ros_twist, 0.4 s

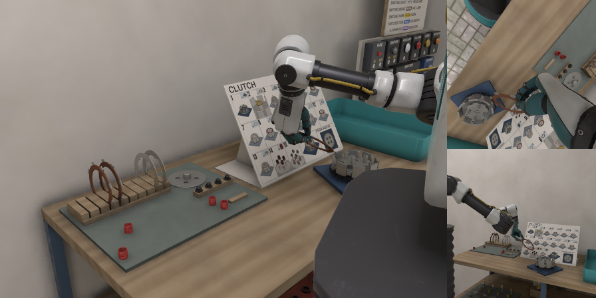R 331 -547 174, -19 -76 -62, 27 57 -78, 0, tips 15 42 124, 24 54 125, 7 55 125, -10 42 56, -22 41 51. Base. Camera 84 389 512, 42 -83 -37, -89 -46 -1

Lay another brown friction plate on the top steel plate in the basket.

twist: {linear: {x: -0.149, y: -0.213, z: -0.038}, angular: {x: -0.30, y: 0.31, z: -0.24}}
gripper: {position: 0.000}
thumb: {thumb_x: 0.000, thumb_y: 0.000, thumb_z: 0.000}
index: {index_x: 0.000, index_y: 0.000, index_z: 0.000}
middle: {middle_x: 0.000, middle_y: 0.000, middle_z: 0.000}
ring: {ring_x: 0.000, ring_y: 0.000, ring_z: 0.000}
little: {little_x: 0.000, little_y: 0.000, little_z: 0.000}
cmd_vel: {linear: {x: 0.000, y: 0.000}, angular: {z: 0.000}}
